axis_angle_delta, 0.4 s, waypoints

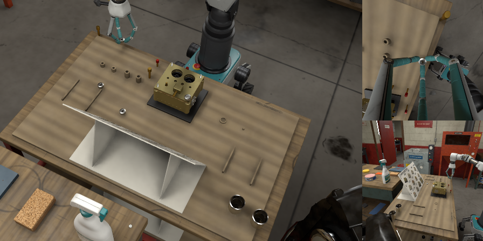R 516 -209 61, 0 0 -100, -99 14 0, 17, tips 0 -15 198, 13 7 199, -13 7 199. Base. Camera 1451 535 1250, -51 -24 -83, -51 86 7

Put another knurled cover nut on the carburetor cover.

position: 2.1 12.2 5.8; rotation: 0.00 0.01 1.00 32.1; gripper: 0.2; thumb: 0.0 1.0 -0.3; index: -1.5 -0.8 -0.6; middle: 1.5 -0.9 -0.6
base: 0.0 0.0 0.0
